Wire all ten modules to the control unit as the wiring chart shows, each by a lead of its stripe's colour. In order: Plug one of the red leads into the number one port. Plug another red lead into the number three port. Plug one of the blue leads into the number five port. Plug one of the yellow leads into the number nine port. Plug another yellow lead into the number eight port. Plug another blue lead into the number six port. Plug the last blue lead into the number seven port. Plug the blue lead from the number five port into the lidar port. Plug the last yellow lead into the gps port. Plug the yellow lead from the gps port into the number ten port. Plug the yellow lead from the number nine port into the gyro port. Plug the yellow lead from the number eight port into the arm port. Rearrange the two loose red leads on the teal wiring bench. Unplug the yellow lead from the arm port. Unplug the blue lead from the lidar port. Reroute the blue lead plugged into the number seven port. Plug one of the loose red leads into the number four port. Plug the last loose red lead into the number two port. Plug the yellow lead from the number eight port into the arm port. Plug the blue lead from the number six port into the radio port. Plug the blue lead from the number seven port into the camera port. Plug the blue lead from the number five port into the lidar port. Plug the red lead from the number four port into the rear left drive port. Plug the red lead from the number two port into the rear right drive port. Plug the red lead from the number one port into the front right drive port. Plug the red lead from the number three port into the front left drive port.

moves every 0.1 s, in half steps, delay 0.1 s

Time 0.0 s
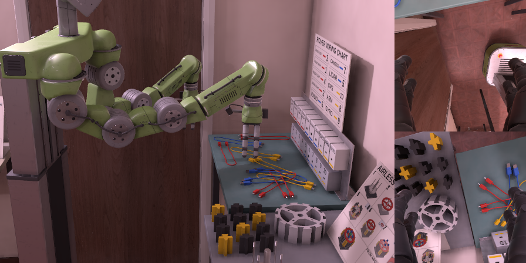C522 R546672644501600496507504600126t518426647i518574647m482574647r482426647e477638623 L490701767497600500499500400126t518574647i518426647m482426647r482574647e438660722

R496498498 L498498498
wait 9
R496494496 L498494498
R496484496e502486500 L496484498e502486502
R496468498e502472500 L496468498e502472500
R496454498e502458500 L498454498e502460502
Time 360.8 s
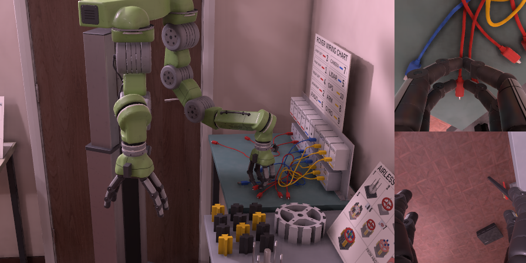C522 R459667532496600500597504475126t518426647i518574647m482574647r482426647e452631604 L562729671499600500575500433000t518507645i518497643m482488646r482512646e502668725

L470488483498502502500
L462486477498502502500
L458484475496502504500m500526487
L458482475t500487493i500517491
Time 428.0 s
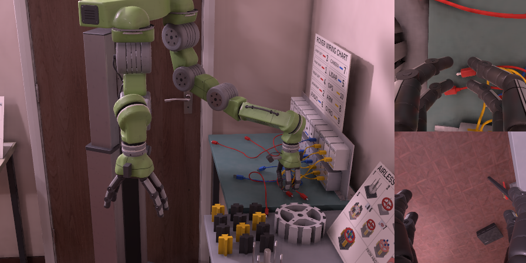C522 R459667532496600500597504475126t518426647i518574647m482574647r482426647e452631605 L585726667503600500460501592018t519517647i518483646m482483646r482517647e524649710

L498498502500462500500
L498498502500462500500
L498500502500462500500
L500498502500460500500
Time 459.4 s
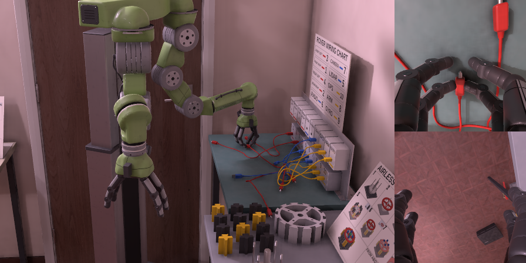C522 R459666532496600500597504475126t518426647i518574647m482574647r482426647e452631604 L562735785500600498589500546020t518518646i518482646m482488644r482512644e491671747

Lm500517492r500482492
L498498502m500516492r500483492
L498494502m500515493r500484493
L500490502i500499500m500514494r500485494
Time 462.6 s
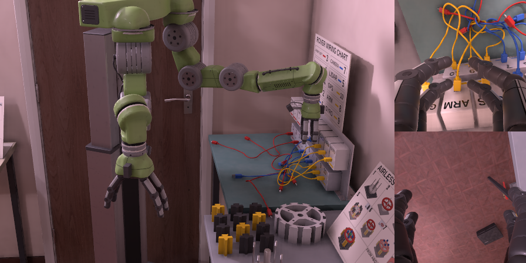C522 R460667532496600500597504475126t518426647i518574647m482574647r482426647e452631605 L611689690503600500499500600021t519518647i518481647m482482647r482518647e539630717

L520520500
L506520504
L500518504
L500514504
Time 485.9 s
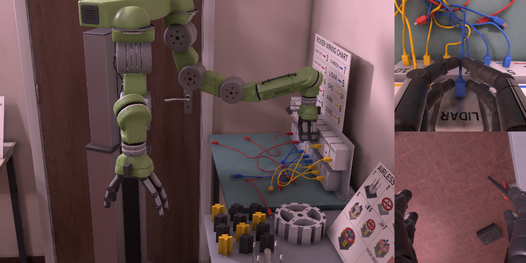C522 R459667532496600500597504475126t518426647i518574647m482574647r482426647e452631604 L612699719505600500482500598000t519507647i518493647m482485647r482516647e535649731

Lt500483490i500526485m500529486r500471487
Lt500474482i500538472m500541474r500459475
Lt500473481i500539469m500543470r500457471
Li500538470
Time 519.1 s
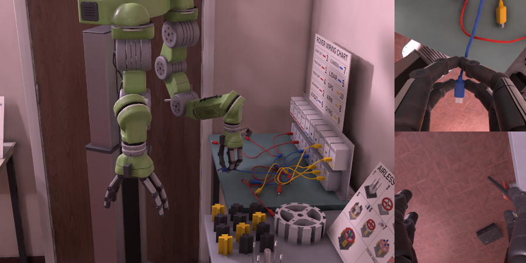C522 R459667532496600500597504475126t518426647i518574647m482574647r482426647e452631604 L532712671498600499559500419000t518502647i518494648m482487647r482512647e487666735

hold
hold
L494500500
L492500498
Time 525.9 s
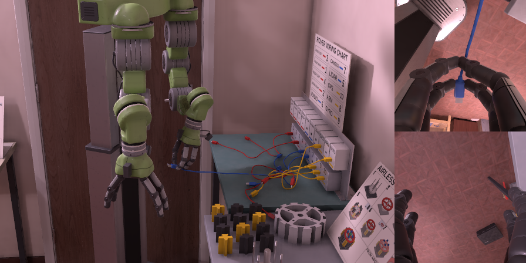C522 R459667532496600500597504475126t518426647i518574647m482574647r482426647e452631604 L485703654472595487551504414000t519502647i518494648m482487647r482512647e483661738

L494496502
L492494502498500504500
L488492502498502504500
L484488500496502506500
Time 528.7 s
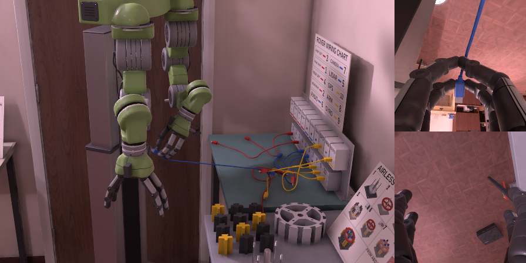C522 R460667532496600500597504475126t518426647i518574647m482574647r482426647e452631604 L468689652448583478547507412000t519502647i518493648m482487647r482512647e483659741

hold
hold
hold
hold
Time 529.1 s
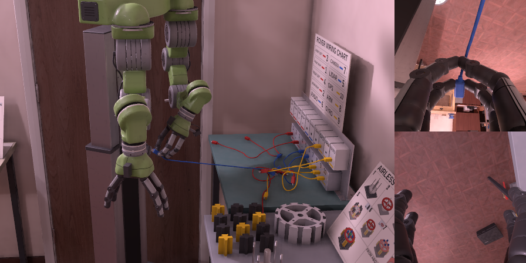C522 R459667532496600500597504475126t518426647i518574647m482574647r482426647e452631604 L468689652448583478547507412000t519502647i518493648m482487647r482512647e483659741

hold
hold
hold
hold
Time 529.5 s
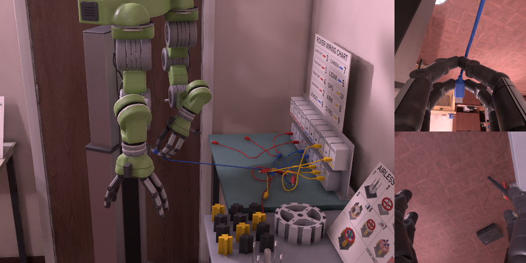C522 R459667532496600500597504475126t518426647i518574647m482574647r482426647e452631604 L468689652448583478547507412000t519502647i518493648m482487647r482512647e483659741

hold
hold
hold
hold
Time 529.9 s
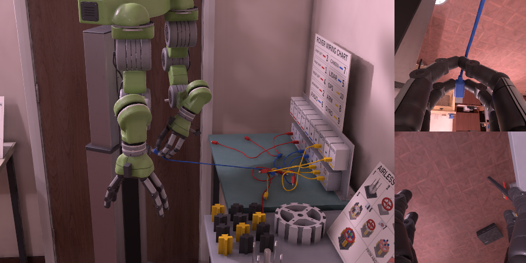C522 R459667532496600500597504475126t518426647i518574647m482574647r482426647e452631604 L468689652448583478547507412000t519502647i518493648m482487647r482512647e483659741

hold
hold
hold
hold
hold
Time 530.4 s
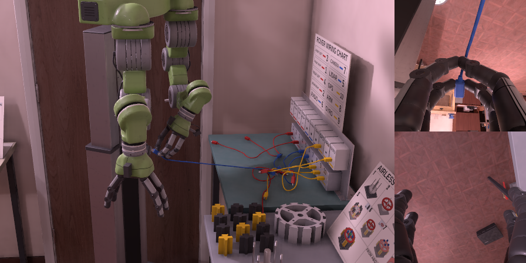C522 R459667532496600500597504475126t518426647i518574647m482574647r482426647e452631604 L468689652448583478547507412000t519502647i518493648m482487647r482512647e483659741

hold
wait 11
Lt499470479
hold
hold
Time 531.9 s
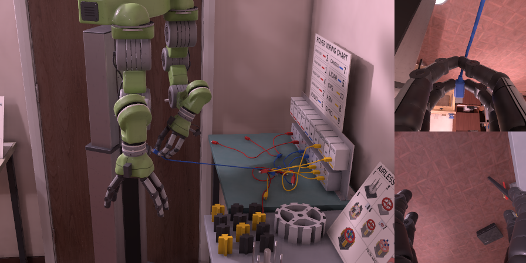C522 R459667532496600500597504475126t518426647i518574647m482574647r482426647e452631604 L468689652448583478547507412000t519502647i518493648m482487647r482512647e483659741

hold
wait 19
L502500504
L508498506500500498500
L520496508
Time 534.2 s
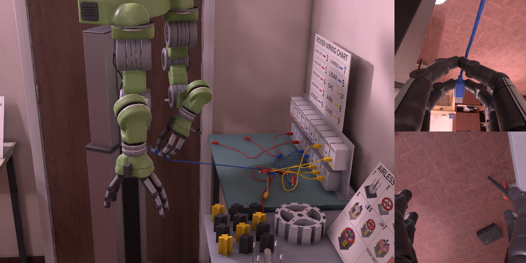C522 R459667532496600500597504475126t518426647i518574647m482574647r482426647e452631604 L469689652448583478547506412000t518502647i518493648m482487647r482512647e483659741

L534496509502500496500
L548494513502498494500
L558492515502498492500
L564492517504498492500
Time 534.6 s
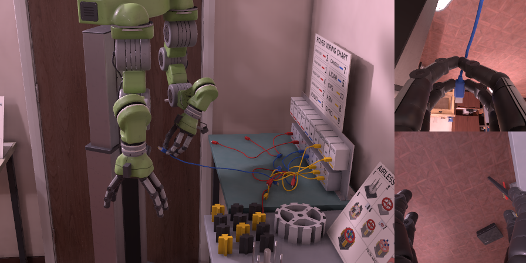C522 R459667532496600500597504475126t518426647i518574647m482574647r482426647e452631604 L478688654452585479548505412000t518502647i518493648m482487647r482512647e483657740

L564490517504498492500
L564490515504498492500
L562490515504498492500
L552492513504498492500
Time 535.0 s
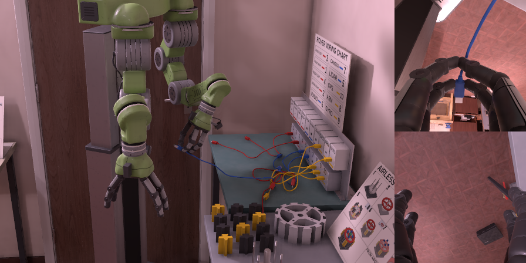C522 R459667532496600500597504475126t518426647i518574647m482574647r482426647e452631604 L493686657456588480550505413000t518502647i518493648m482487647r482512647e485653738

L540494511
L528496509502500494500
L516496506
L508498504
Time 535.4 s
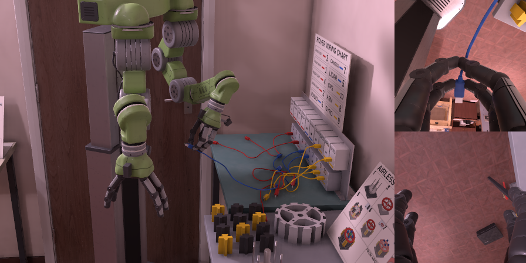C522 R459667532496600500597504475126t518426647i518574647m482574647r482426647e452631604 L500686658459589482550505414000t518502647i518493648m482487647r482512647e486651736

hold
hold
hold
L498498502
R498490504 L498490502e498478504
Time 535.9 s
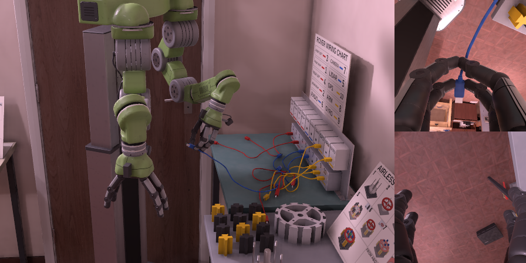C522 R459667532496600500597504475126t518426647i518574647m482574647r482426647e452631604 L500686658459590482550505414000t518502647i518493648m482487647r482512647e486651736

R498476504e500492500 L498476504e498464504
R498462502e500466498 L498464504e498460502
R498462502e500456500 L498464504e500464500
R500466502 L500470502e500470500
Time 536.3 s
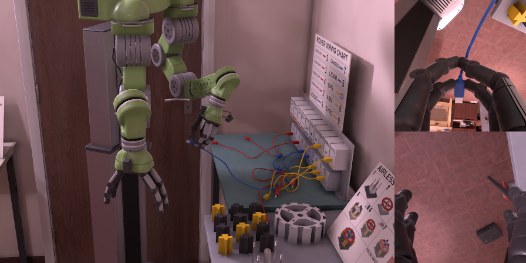C522 R459663532496600500597504475126t518426647i518574647m482574647r482426647e452628604 L500682659459590482550505414000t518502647i518493648m482487647r482512647e486645737

R500486504
L498496502
hold
hold
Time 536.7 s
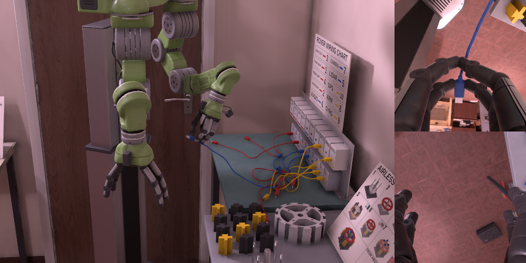C522 R459659532496600500597504475126t518426647i518574647m482574647r482426647e452623605 L500678658459590482550505414000t518502647i518493648m482487647r482512647e486641737

hold
hold
hold
hold
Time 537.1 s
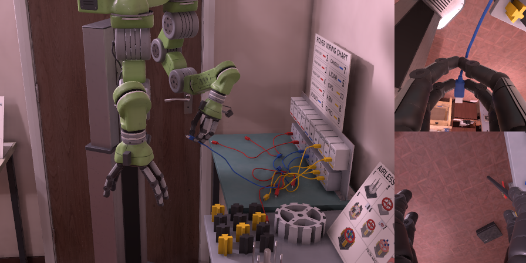C522 R459659532496600500597504475126t518426647i518574647m482574647r482426647e452623605 L500678658459590482550505414000t518502647i518493648m482487647r482512647e486641737

hold
hold
hold
hold
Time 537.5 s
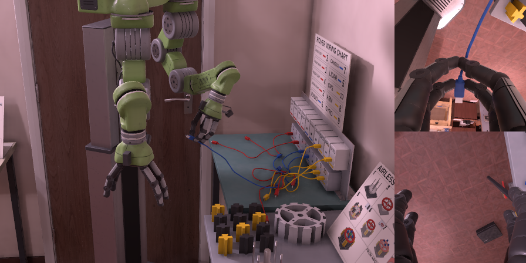C522 R459659532496600500597504475126t518426647i518574647m482574647r482426647e452623605 L500678658459590482550505414000t518502647i518493648m482487647r482512647e486641737

hold
hold
hold
hold
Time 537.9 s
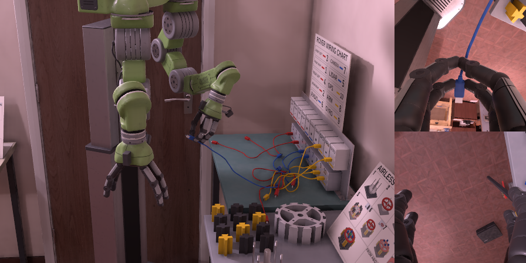C522 R459659532496600500597504475126t518426647i518574647m482574647r482426647e452623605 L500678658459590482550505414000t518502647i518493648m482487647r482512647e486641737

hold
hold
hold
hold
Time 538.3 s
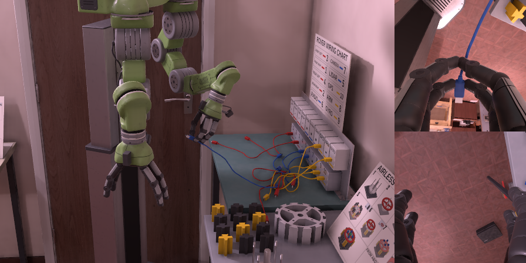C522 R459659532496600500597504475126t518426647i518574647m482574647r482426647e452623605 L500678658459590482550505414000t518502647i518493648m482487647r482512647e486641737

hold
hold
hold
hold
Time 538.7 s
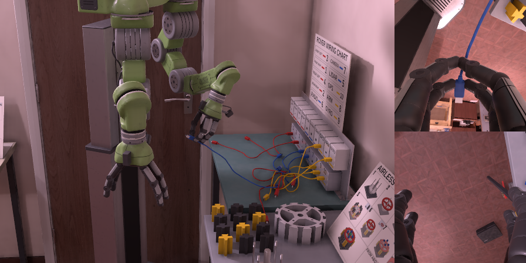C522 R459659532496600500597504475126t518426647i518574647m482574647r482426647e452623605 L500678658459590482550505414000t518502647i518493648m482487647r482512647e486641737

hold
hold
hold
hold
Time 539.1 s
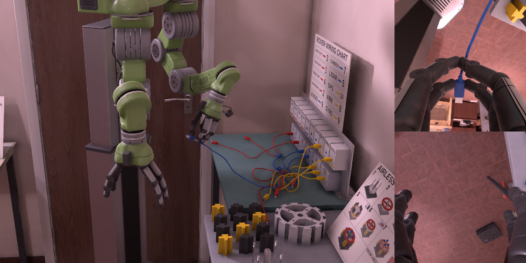C522 R459659532496600500597504475126t518426647i518574647m482574647r482426647e452623605 L500678658459590482550505414000t518502647i518493648m482487647r482512647e486641737

hold
hold
hold
hold
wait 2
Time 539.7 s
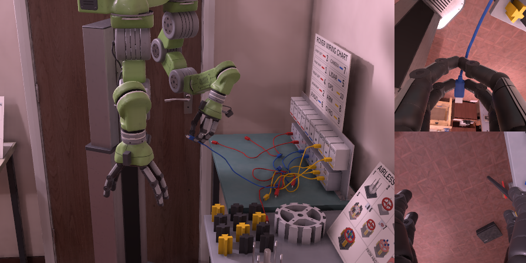C522 R459659532496600500597504475126t518426647i518574647m482574647r482426647e452623605 L500678658459590482550505414000t518502647i518493648m482487647r482512647e486641737

hold
L502498500500498500500
L504496494500496500500
L508492484500494500500
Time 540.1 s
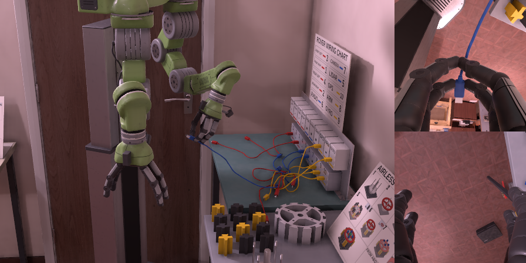C522 R459658532496600500597504475126t518426647i518574647m482574647r482426647e452623605 L501677658460590481551505414000t518502647i518493648m482487647r482512647e486641736

L512488474498494502500
L517486464498492502500
L519484458498488502500
L521480454498486502500
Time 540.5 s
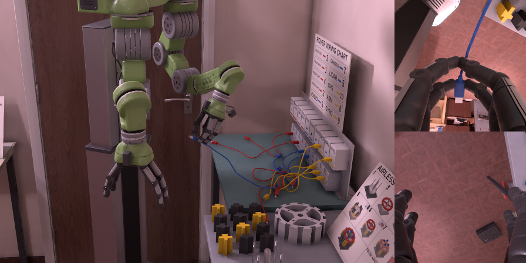C522 R459659532496600500597504475126t518426647i518574647m482574647r482426647e452623605 L504675650459589478556506418000t518502647i518493648m482487647r482512647e490640730

L523478452498486500500
L523478450498486500500
L523480452496486502500
L521478454496486502500
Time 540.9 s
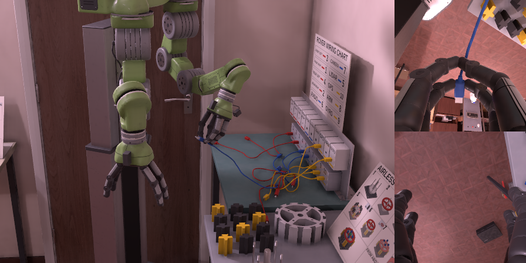C522 R459659532496600500597504475126t518426647i518574647m482574647r482426647e452623605 L510671638460588474564506424000t518502647i518493648m482487647r482512647e496638721

L521474454496486502500
L517472456496486504500
L511470462494486504500
L507468466494488504500
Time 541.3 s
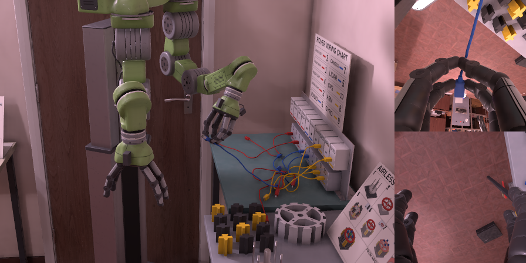C522 R459659532496600500597504475126t518426647i518574647m482574647r482426647e452623605 L514666629460586469570507429000t518502647i518493648m482487647r482512647e499636716

L505468470494490504500
L504470474494490504500
L502472476494490504500
L502474478494492502500
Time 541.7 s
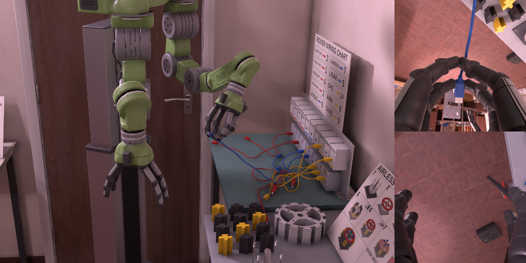C522 R459659532496600500597504475126t518426647i518574647m482574647r482426647e452623605 L516659621460584462576507435000t518502647i518493648m482487647r482512647e502633711

L502476480496492502500
L502478484496492504500
L502478484496494504500
L500482488496494502500
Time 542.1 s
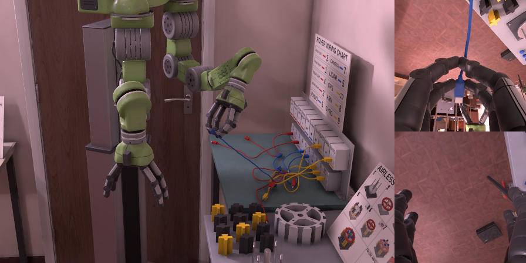C522 R459659532496600500597504475126t518426647i518574647m482574647r482426647e452623605 L517655617460582458579507439000t518502647i518493648m482487647r482512647e503631709

L500486490
L498490494498498500500
L498494498498498502500
hold
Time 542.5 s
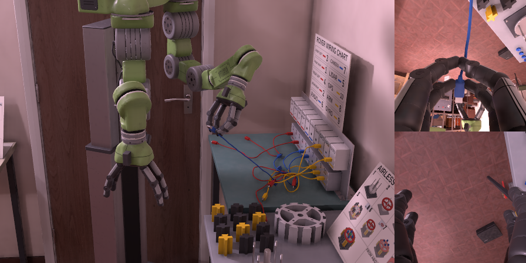C522 R459659532496600500597504475126t518426647i518574647m482574647r482426647e452623605 L517652614461581456580507441000t518502647i518493648m482487647r482512647e504630707

L500498502
hold
hold
hold
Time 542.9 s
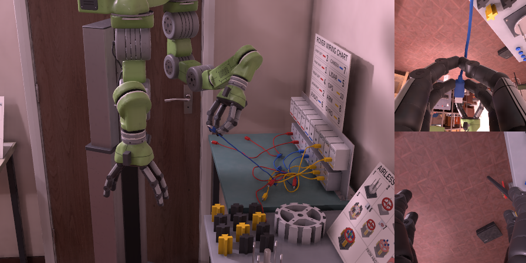C522 R459659532496600500597504475126t518426647i518574647m482574647r482426647e452623605 L517652614460580456580507441000t518502647i518493648m482487647r482512647e504630707

hold
hold
hold
L498498504
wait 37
L498496504
L500492504
L500488502498500500500
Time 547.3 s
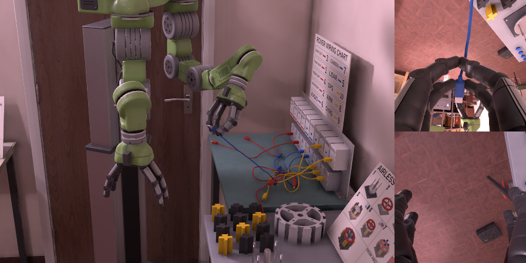C522 R459659532496600500597504475126t518426647i518574647m482574647r482426647e452623605 L517652614461580456580507441000t518502647i518493648m482487647r482512647e504630707

L502484502496498502500
L502480502496498504500
L504476502496498504500
L504474502494498504500
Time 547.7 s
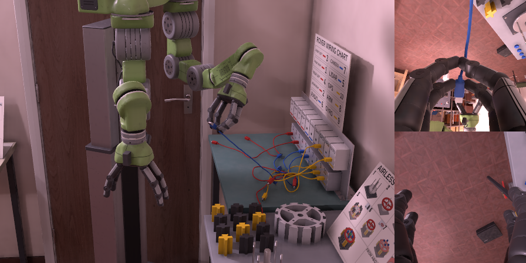C522 R459659532496600500597504475126t518426647i518574647m482574647r482426647e452623605 L518648614459579454581507442000t518502647i518493648m482487647r482512647e505629707

L504474504494498504500
L504474504494498504500
L506472504
L504472502496498504500
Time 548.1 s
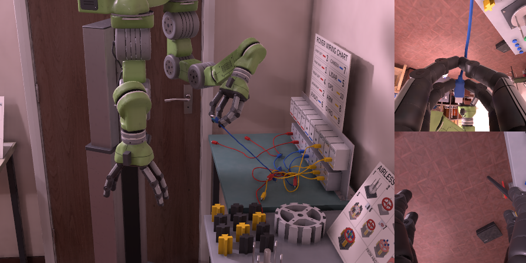C522 R459659532496600500597504475126t518426647i518574647m482574647r482426647e452623605 L519643614458576450582507443000t518502647i518493648m482487647r482512647e506627707

L504474502494498504500
L504474502494498504500
L504472502494498504500
L504474502494498504500
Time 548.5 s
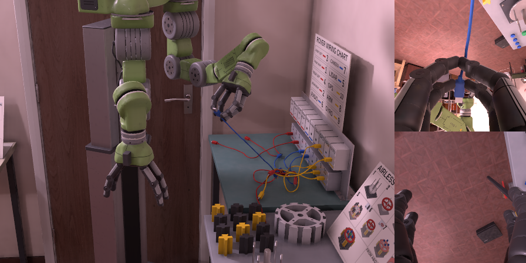C522 R459659532496600500597504475126t518426647i518574647m482574647r482426647e452623605 L520638614457573447582508443000t518502647i518493648m482487647r482512647e507626707

L502476502494500504500
L502478502
L502482502496498502500
L500488502
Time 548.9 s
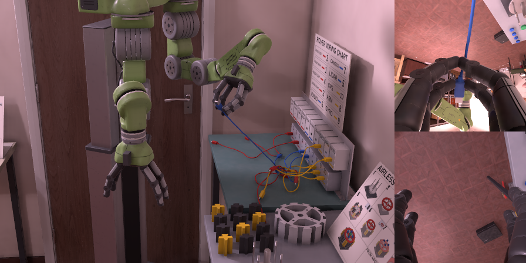C522 R459658532496600500597504475126t518426647i518574647m482574647r482426647e452623605 L521633613455570445582508444000t518502647i518493648m482487647r482512647e508624707

L498492504
L498494504
hold
L498498502
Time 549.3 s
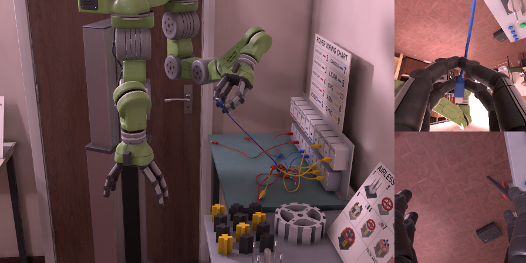C522 R459658532496600500597504475126t518426647i518574647m482574647r482426647e452623605 L522631613456569443583508444000t518502647i518493648m482487647r482512647e508624708

hold
hold
hold
hold
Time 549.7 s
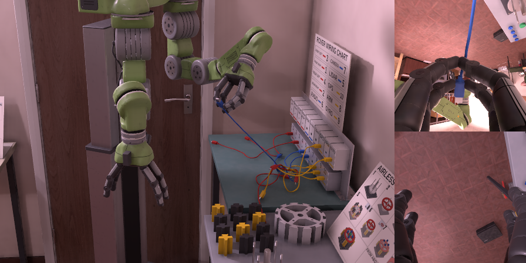C522 R459659532496600500597504475126t518426647i518574647m482574647r482426647e452623605 L522631613455569443583508444000t518502647i518493648m482487647r482512647e508624707

hold
hold
hold
hold
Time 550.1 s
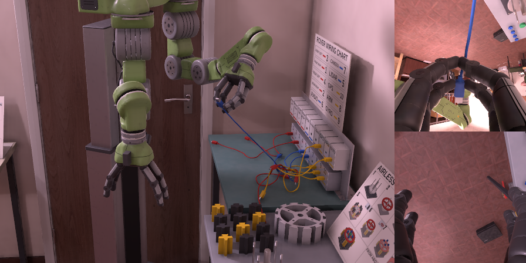C522 R459658532496600500597504475126t518426647i518574647m482574647r482426647e452623605 L522631613456569443583508444000t518502647i518493648m482487647r482512647e508624707

hold
hold
hold
hold
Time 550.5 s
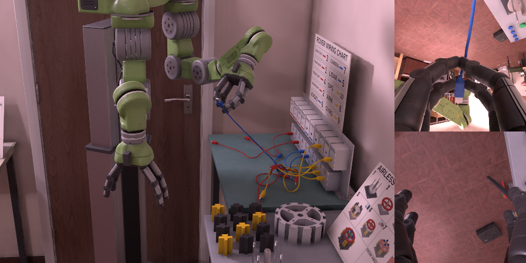C522 R459659532496600500597504475126t518426647i518574647m482574647r482426647e452623605 L522631613456569443583508444000t518502647i518493648m482487647r482512647e508624707

hold
hold
hold
hold
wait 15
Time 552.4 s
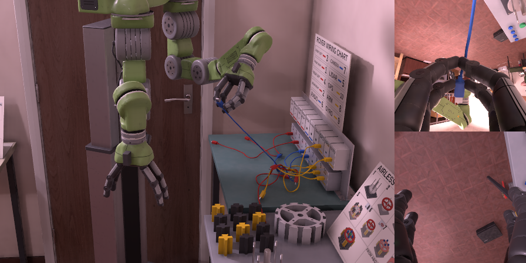C522 R459659532496600500597504475126t518426647i518574647m482574647r482426647e452623605 L522631613456569443583508444000t518502647i518493648m482487647r482512647e508624707

hold
hold
hold
hold
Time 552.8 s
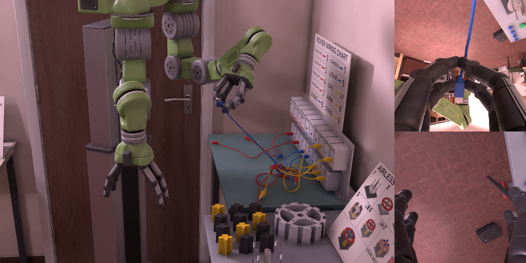C522 R459659532496600500597504475126t518426647i518574647m482574647r482426647e452623605 L522631613456569443583508444000t518502647i518493648m482487647r482512647e508624707

hold
hold
hold
hold
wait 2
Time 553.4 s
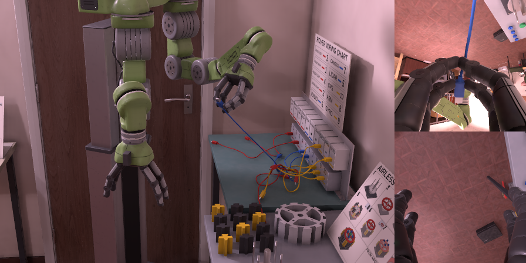C522 R459659532496600500597504475126t518426647i518574647m482574647r482426647e452623605 L522631613456569443583508444000t518502647i518493648m482487647r482512647e508624707

hold
hold
hold
hold
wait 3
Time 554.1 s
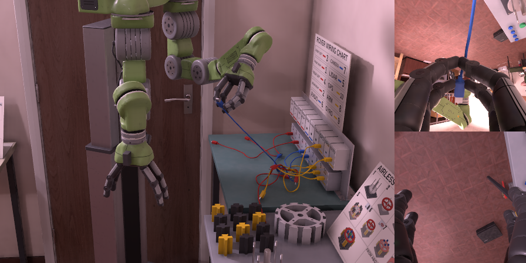C522 R459659532496600500597504475126t518426647i518574647m482574647r482426647e452623605 L522631613456569443583508444000t518502647i518493648m482487647r482512647e508624707

hold
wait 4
L500496506498500502500
L504494512498498502500
L512490518498496502500
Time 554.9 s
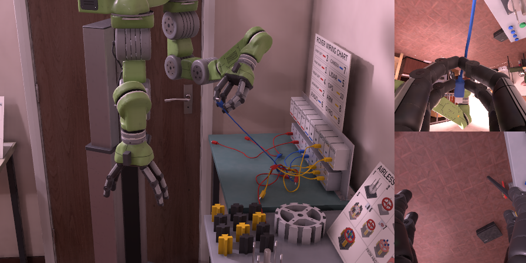C522 R459659532496600500597504475126t518426647i518574647m482574647r482426647e452623605 L522630614455569443583508445000t518502647i518493648m482487647r482512647e509624708

L520486526496494502500
L529482533494490504500
L533478539492488506500e512514522
Re500500498 L539474545490488506500e516516522
